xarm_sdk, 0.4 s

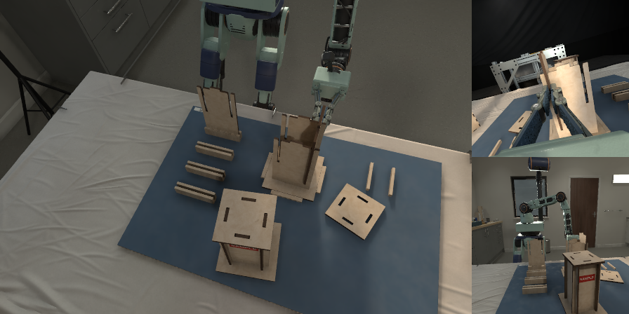R 472 404 181, 100 3 1, 3 -100 0, 5. Base. Camera 1000 425 838, -47 -25 -85, -35 93 -8
arm.set_servo_cartesian([472.3, 404.1, 181.0, 4.1, -89.3, 177.4])
arm.set_gripper_position(31)
base.move(0.0, 0.0, 0.0)

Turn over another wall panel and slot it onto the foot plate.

arm.set_servo_cartesian([472.3, 404.1, 170.7, 2.9, -89.2, 178.7])
arm.set_gripper_position(0)
base.move(-0.1, 0.0, 0.0)
